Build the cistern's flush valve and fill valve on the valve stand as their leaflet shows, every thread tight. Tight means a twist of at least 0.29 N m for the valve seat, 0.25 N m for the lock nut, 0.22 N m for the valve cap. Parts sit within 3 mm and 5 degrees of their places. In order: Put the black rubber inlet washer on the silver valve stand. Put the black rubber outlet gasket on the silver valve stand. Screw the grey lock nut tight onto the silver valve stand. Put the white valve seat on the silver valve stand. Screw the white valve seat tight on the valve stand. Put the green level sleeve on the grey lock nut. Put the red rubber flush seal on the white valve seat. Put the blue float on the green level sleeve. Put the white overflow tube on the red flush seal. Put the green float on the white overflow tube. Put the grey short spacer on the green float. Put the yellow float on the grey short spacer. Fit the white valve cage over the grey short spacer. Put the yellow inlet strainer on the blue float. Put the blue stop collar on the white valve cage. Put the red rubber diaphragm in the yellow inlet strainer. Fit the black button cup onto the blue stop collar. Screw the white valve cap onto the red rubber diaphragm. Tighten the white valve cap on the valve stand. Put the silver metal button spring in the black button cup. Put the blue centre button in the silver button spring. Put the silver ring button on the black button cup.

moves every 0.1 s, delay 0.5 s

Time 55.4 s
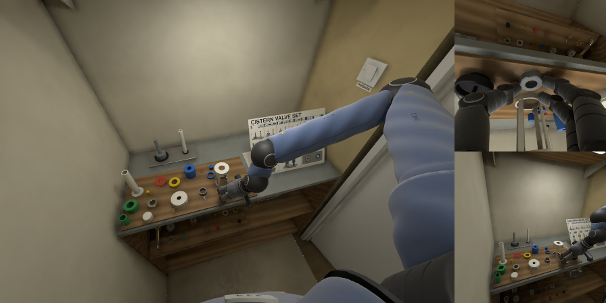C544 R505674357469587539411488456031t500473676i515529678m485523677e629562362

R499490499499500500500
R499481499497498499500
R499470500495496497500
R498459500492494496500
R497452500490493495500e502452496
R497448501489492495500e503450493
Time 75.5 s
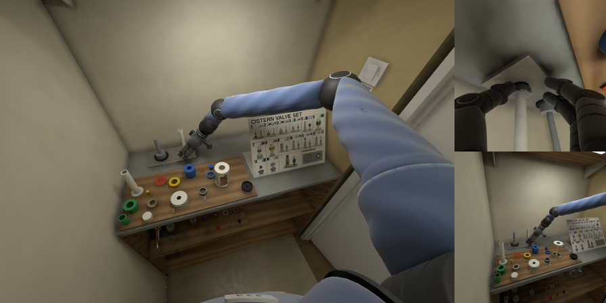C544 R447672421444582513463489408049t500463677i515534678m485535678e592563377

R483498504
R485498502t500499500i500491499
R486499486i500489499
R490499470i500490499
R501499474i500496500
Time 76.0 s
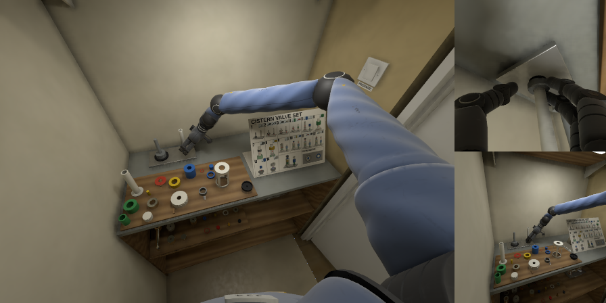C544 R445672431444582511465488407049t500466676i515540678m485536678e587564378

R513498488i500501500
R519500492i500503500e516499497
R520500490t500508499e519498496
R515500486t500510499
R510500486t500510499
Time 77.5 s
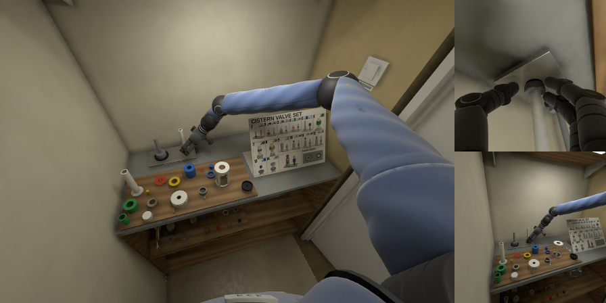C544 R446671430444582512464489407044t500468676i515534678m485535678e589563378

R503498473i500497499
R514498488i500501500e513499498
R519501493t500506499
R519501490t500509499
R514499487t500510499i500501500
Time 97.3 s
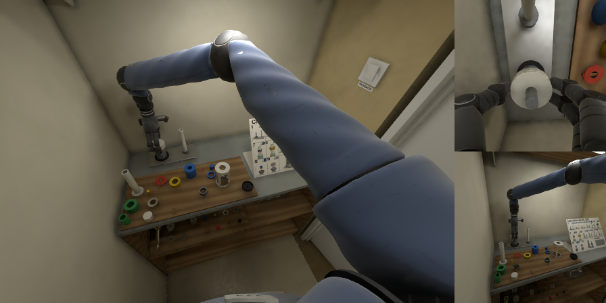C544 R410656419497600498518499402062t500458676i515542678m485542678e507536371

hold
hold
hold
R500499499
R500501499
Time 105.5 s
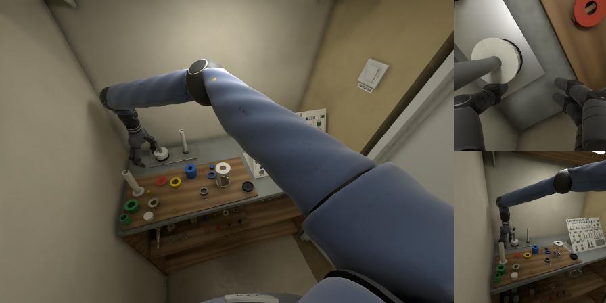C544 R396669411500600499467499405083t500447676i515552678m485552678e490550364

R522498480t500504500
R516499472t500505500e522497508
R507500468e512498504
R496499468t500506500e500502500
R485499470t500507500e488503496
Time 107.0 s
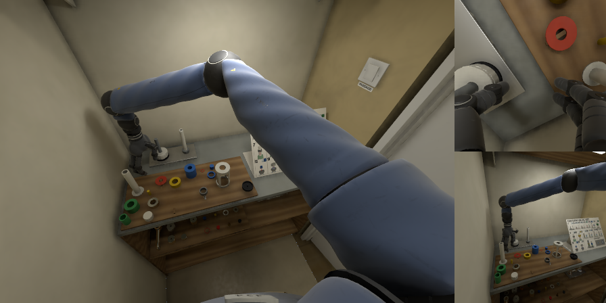C544 R401668397500600500466500406079t500451676i515552678m485553678e502547370

R524499523
R531499516t500496500
R534498506e529494514
R532498496
R528499486t500502500
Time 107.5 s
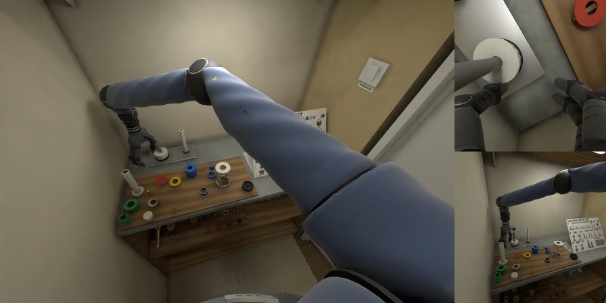C544 R396669411500600499467499405082t500447677i515552678m485553678e490550364

R522500478t500503500
R515500472t500504500
R506500469t500505500
R496500468
R486500470t500505500
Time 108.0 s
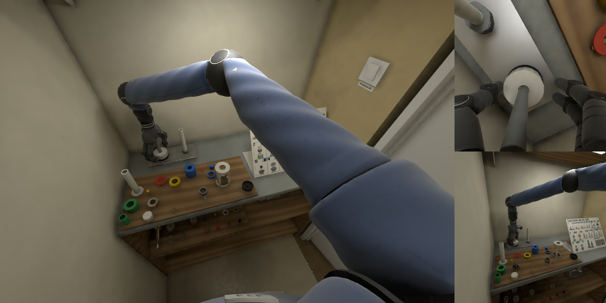C544 R411668415500600500467500406088t500442677i515552678m485552678e503546370

R477499474t500505500
R476499481t500505500
R483498491t500506500
Rt500501500
R500499500t500498500
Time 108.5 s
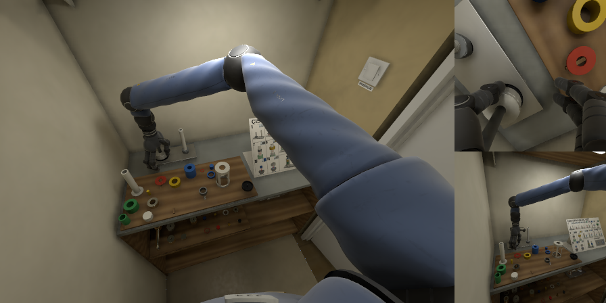C544 R415668401500600500466500406086t500444677i515552678m485553678e515545375

Rt500497500
R494499500
R481498500t500496500
R471498504t500495500
R469499511t500494500e462504483
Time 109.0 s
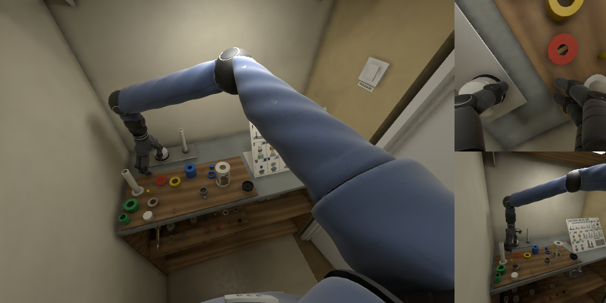C544 R409668395500600500466500406081t500449677i515552678m485553678e509546373

R475499513t500493500
R484499506t500493500
R490499508t500494500
R491498526t500499500
R498499541t500502500
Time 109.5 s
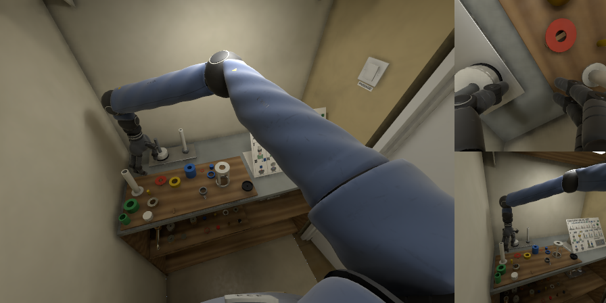C544 R401668396500600499466500406080t500450676i515552678m485553678e502547370

R514500543t500503500
R530500534
R543499519
R541499506
R523499500
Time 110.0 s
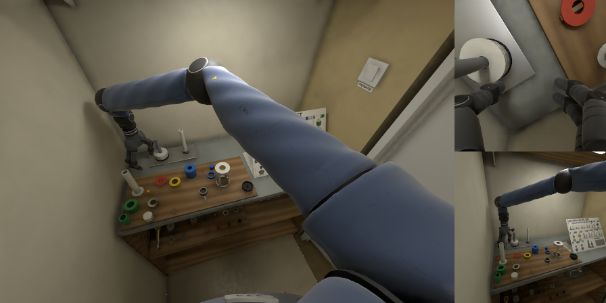C544 R393669407500600499467499406087t500443677i515552678m485553678e490549364

R505499498
hold
hold
hold
hold
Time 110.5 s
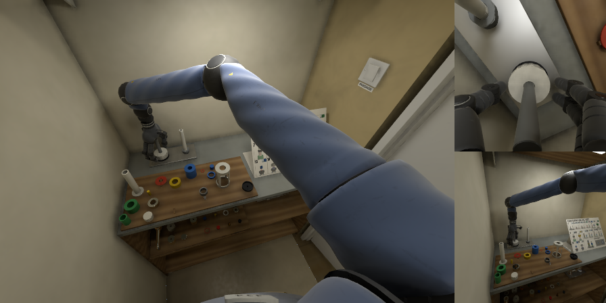C544 R410669419500600500467500406084t500446677i515552678m485553678e501549369

R502499499
hold
hold
hold
R501500499501500503500t500502500i500499500m500499500
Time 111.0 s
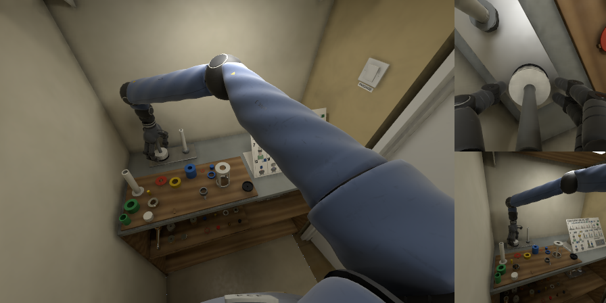C544 R410669419500600500467500406084t500446677i515552678m485553678e503549370

R502501499502500505500t500505500i500496500m500496500
Rt500501500i500499500m500498500
hold
Rt500499500
hold
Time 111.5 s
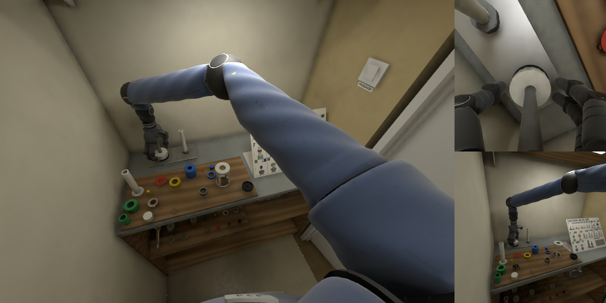C544 R410670419500600500467500406084t500446677i515552678m485553678e503549370

hold
hold
Rt500508500i500492500m500492500
Rt500512500i500488500m500488500
Rt500512500i500488500m500488500
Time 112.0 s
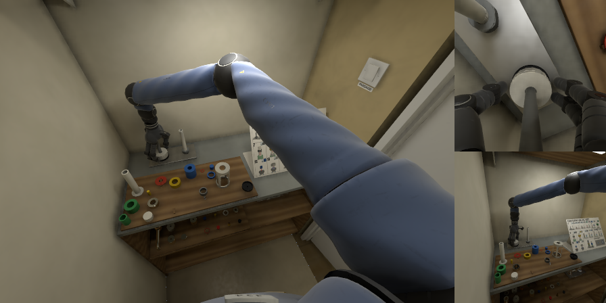C544 R411670419496600501467500406080t500448677i515551678m485550678e508549372

Rt500501500i500499500m500499500
Rt500506498i500498499m500497499
Rt500512498i500494499m500493499
Rt500513498i500492499m500491499
Rt500515497i500489498m500488498
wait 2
R500498498500508500500e497503499
R500498498500515500500
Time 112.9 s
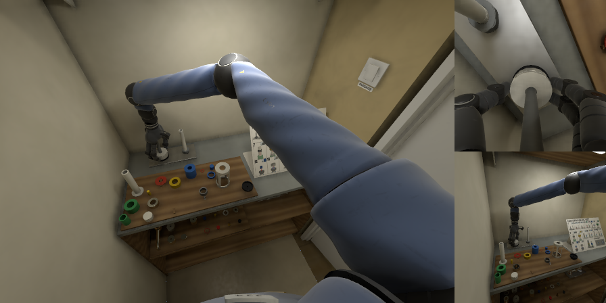C544 R411670419496600501467500406063t500456676i515542678m485542678e508549372

R500498498500518500500
R500499499500499500500
hold
hold
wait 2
R498498499500502500500
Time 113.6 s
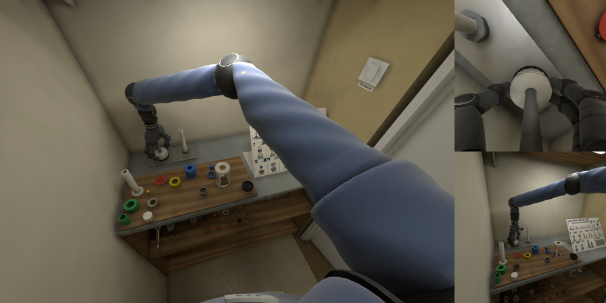C544 R411670419496600502452500412062t500457676i515540677m485542678e509550373

R498498499500505500500
R498498498501506500500
R499498498501506500500
R499498499500505500500
hold
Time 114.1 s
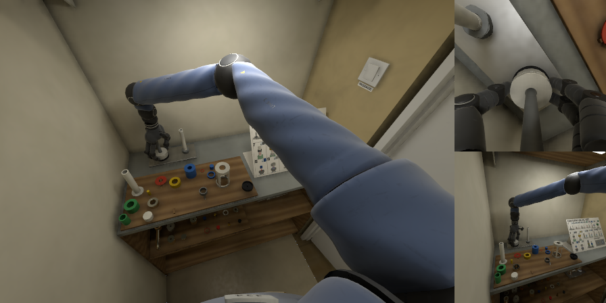C544 R411670419496600502457500410062t500457676i515541677m485542678e509550373

hold
R499499499500500500500
hold
hold
hold
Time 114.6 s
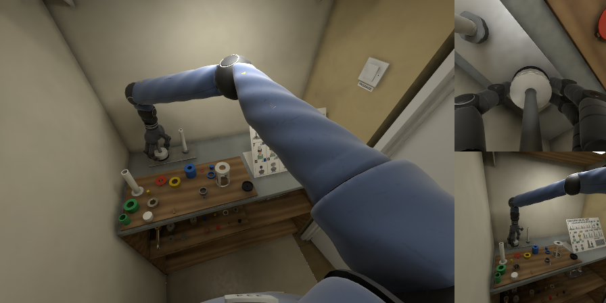C544 R411670419496600502451500413062t500457676i515540677m485542678e509550373

Rt500512498i500493499m500489498
Rt500505500i500497500m500496500
Rt500499500i500501500m500501500
Rt500498500i500502500m500502500
Rt500497500i500503500m500503500
R500499499t500497500i500504500m500504500
Rt500493500i500508500m500506500
Rt500495500
hold
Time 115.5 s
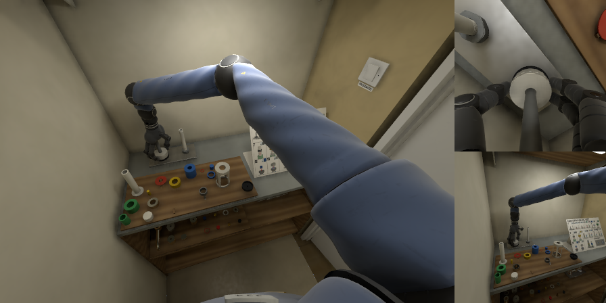C544 R411670419496600502451500413065t500455676i515541678m485543678e509550373

hold
R500498499
R499490499501499500500
R499478500501497501500
R499465500501493502500
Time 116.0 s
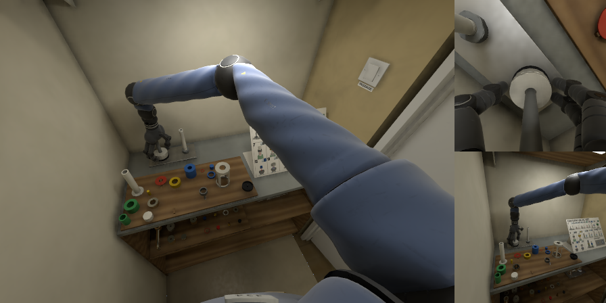C544 R411670419496600502451500413079t500448676i515550678m485550678e509550373

R499457500500491503500
R499451498500489503500
R501450494501488502500
R499454486501487503500e512470500
R497461478501487503500e512472499
R496472468501486503500e513483501
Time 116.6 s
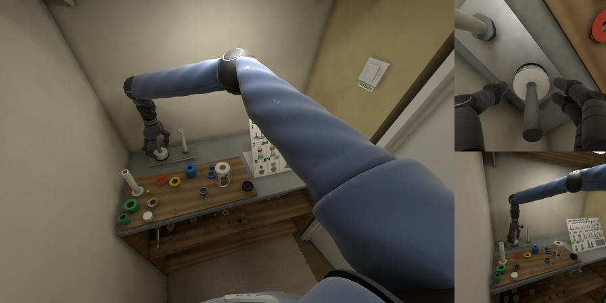C544 R411662419494600503455500411079t500448676i515550678m485550678e512545373

R494482459500486503500e512489501
R494489453500486503500
R495492449500485503500
R495492447501485503500
R494493446500486503500
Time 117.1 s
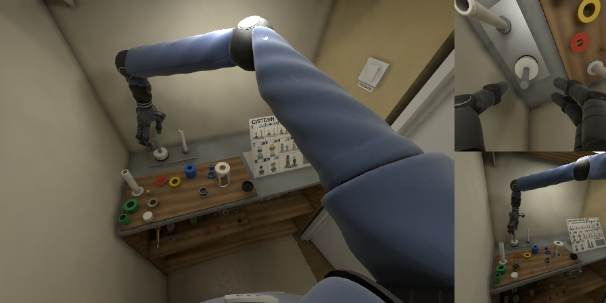C544 R410638414488599503476500403079t500448676i515550677m485550678e521528374

R494494446500486503500
R494494447500485503500e504496500
R494497447500485503500
R494500446500486503500
R494503445500486503500
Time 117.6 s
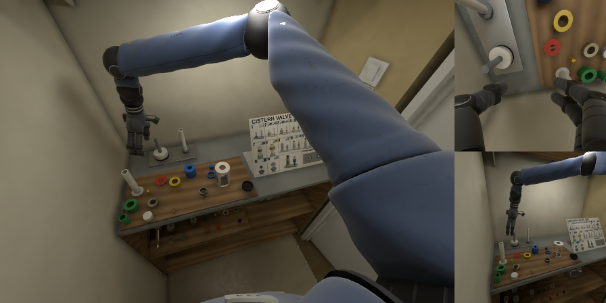C544 R407631390482598502503502400079t500448676i515550678m485550678e528522375

R493503447501485504500
R492505447501485504500e491504499
R493506447500486503500e488504498
R494510451500486503500
R495517459500485503500
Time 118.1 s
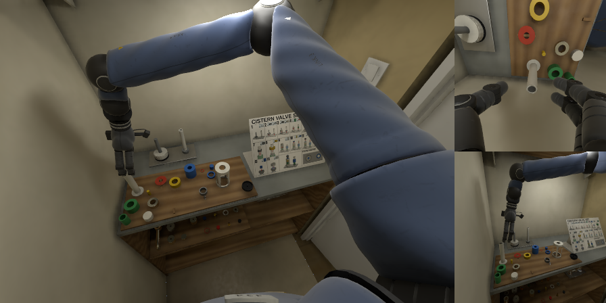C544 R404630362477597498529505404079t500448676i515550678m485550678e529521375

R496528470501485503500
R497537482501486503500
R498541492500487503500e498531505
R499541498500488503500e501529505
R500532500500491503500
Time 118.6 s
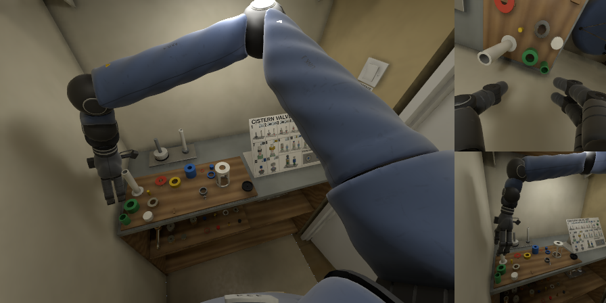C544 R401633335472596493552510415079t500448676i515550677m485550678e524522374

R501520499501495502500
R500509500501498501500
hold
hold
R500499499
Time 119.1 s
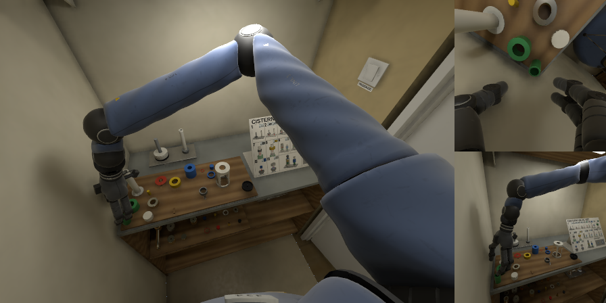C544 R399653326470594487572514432079t500448676i515550677m485550678e520535375

hold
hold
R499499498
R498499498
hold
hold
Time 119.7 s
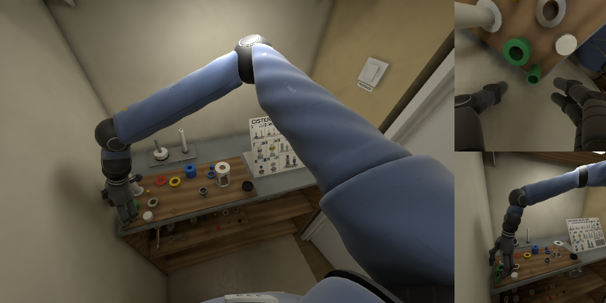C544 R400658326469594486575515435079t500448676i515550677m485550678e521540376

hold
Rt500507500i500493500m500493500
Rt500512500i500488500m500488500
Rt500512500i500488500m500488500
Rt500512500i500488500m500488500
Rt500501500i500500501m500499500
Rt500505499i500497500m500496500
Rt500505500i500495500m500495500
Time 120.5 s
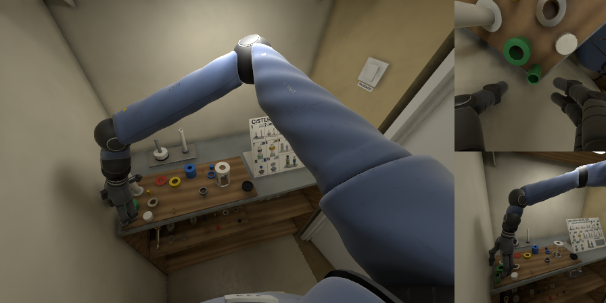C544 R399658326469594486575515435077t500450676i515549678m485549678e521540376

Rt500504500i500495500m500495500
Rt500499500i500499500m500500501
Rt500505499i500496499m500496499
R499502499t500501500i500498500m500498500
R499508499t500503500i500497500m500497500
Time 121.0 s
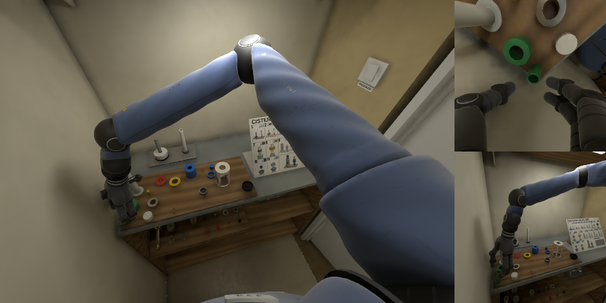C544 R399658326469594486575515435052t500463676i515537678m485536678e521540376

R500514500t500499501i500500501m500500501
R499517500
R499516500
R499515499
R499511498500500500500
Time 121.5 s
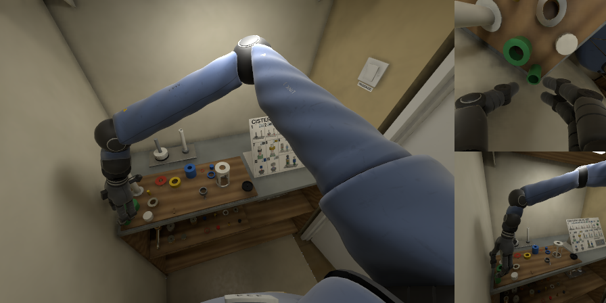C544 R399659326469594486575515435039t500469676i515531678m485530678e520540376

R499505498
hold
R500499499
hold
Rt500507500i500492500m500492500
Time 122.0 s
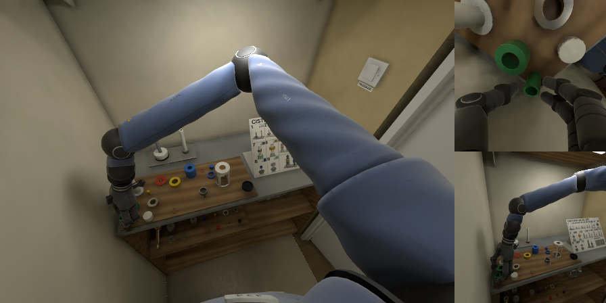C544 R399668326469594486575515435040t500468677i515531678m485531679e520546376

Rt500512500i500487500m500487500
Rt500512500i500487500m500488500
Rt500503499i500497499m500497499
Rt500505498i500496498m500495498
Rt500509496i500494497m500493497
Rt500510497i500493498
Rm500492497
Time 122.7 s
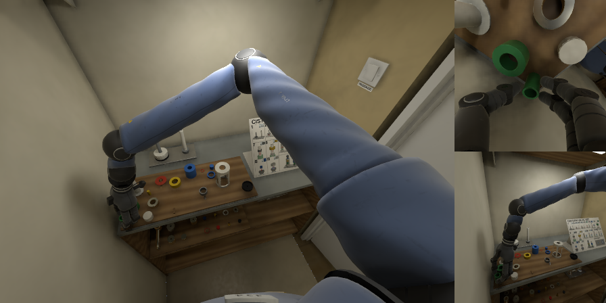C544 R399669326469594486575515435028t500474677i515525679m485524679e519547376

R500495499500501500500m500491497
R500485500500504500500e503489500
R501474502500508500500
R503466507500512499500
R507465516500515499500
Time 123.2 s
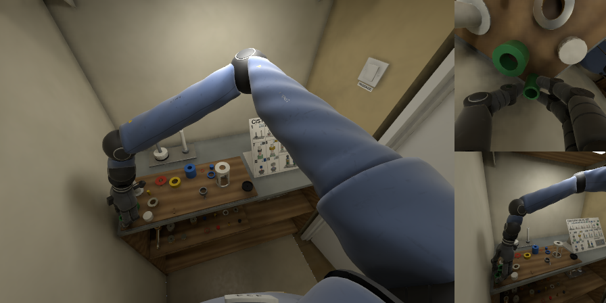C544 R399669326469594486575515435019t500479676i515520678m485520678e519547376

R512468526500516500500
R517474534500517500500
R520477541500518500500
R521480543500518499500e531486504
R521481543500517499500e530486503
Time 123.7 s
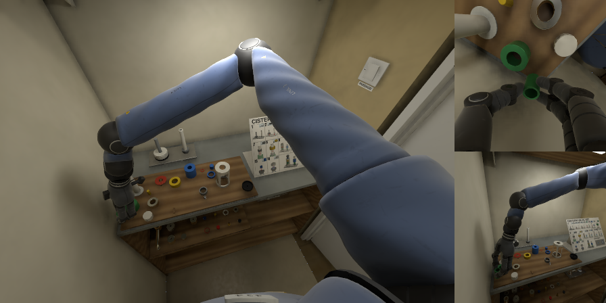C544 R400659328467594489567515427018t500479676i515519678m485520678e522540376

R520480543500517500500e530487502
R522479545500517500500
R522479546501517499500
R521481547501518499500
R520483547501518499500
